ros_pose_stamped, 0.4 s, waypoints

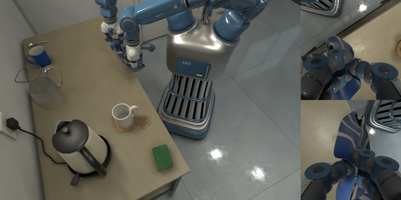R 286 -394 964, 0 0 -100, -24 97 0, 0, tips 0 -7 111, 16 8 114, -16 9 114. L 399 -239 966, 1 1 -100, 96 27 1, 0, tips 0 9 111, 17 -7 114, -16 -8 113. Camera 951 52 1584, -51 -22 -83, -33 94 -4
right_pose: {position: {x: 0.2861, y: -0.3942, z: 0.9643}, orientation: {x: -0.120, y: 0.993, z: 0.000, w: 0.000}}
right_gripper: {position: 0.0000}
right_thumb: {thumb_x: 0.0000, thumb_y: -0.0073, thumb_z: 0.1107}
right_index: {index_x: 0.0159, index_y: 0.0080, index_z: 0.1138}
right_middle: {middle_x: -0.0160, middle_y: 0.0089, middle_z: 0.1136}
left_pose: {position: {x: 0.3987, y: -0.2387, z: 0.9659}, orientation: {x: 0.603, y: 0.798, z: 0.004, w: 0.000}}
left_gripper: {position: 0.0000}
left_thumb: {thumb_x: 0.0000, thumb_y: 0.0087, thumb_z: 0.1110}
left_index: {index_x: 0.0170, index_y: -0.0073, index_z: 0.1140}
left_middle: {middle_x: -0.0159, middle_y: -0.0077, middle_z: 0.1135}

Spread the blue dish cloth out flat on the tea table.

right_pose: {position: {x: 0.2291, y: -0.3633, z: 0.9926}, orientation: {x: -0.028, y: 0.999, z: 0.029, w: -0.028}}
right_gripper: {position: 0.0003}
right_thumb: {thumb_x: 0.0000, thumb_y: -0.0033, thumb_z: 0.1077}
right_index: {index_x: 0.0148, index_y: 0.0029, index_z: 0.1104}
right_middle: {middle_x: -0.0152, middle_y: 0.0044, middle_z: 0.1107}
left_pose: {position: {x: 0.3623, y: -0.2204, z: 0.9945}, orientation: {x: 0.685, y: 0.729, z: 0.001, w: 0.000}}
left_gripper: {position: 0.0001}
left_thumb: {thumb_x: 0.0000, thumb_y: 0.0038, thumb_z: 0.1081}
left_index: {index_x: 0.0155, index_y: -0.0029, index_z: 0.1114}
left_middle: {middle_x: -0.0150, middle_y: -0.0027, middle_z: 0.1114}
